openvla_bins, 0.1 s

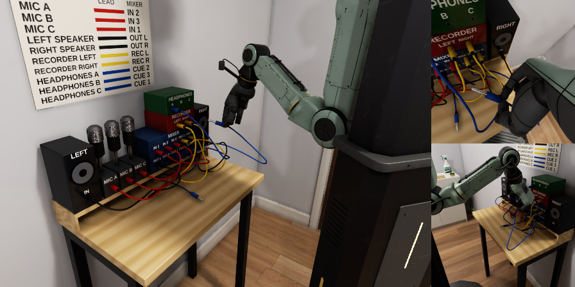R 37 -54 970, -26 96 -8, -10 5 99, 0, tips 22 44 128, 26 64 131, 8 54 76, -14 51 68. Base. Camera 539, 2 -92 -39

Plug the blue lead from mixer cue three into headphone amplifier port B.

119 123 125 126 147 141 0 128 128 128 128 128 128 128 128 128 128 128 128 128 128 128
